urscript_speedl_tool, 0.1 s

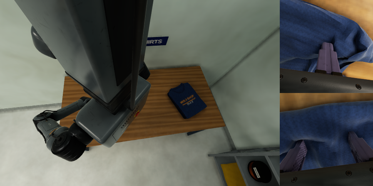R -150 1249 451, -1 100 -1, 25 -1 -97, 86. L -298 1224 361, 0 100 0, -97 0 -26, 0. Base. Camera 1271, 7 89 44, 100 -8 0

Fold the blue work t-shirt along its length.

speedl(in_tool([0.000, 0.000, 0.000, 0.00, 0.00, 0.00]), a=5) # right
rq_move(21) # right
speedl(in_tool([-0.001, 0.032, 0.032, 0.00, 0.00, 0.00]), a=5) # left
rq_move(255) # left
set_base([0.000, 0.000, 0.00])
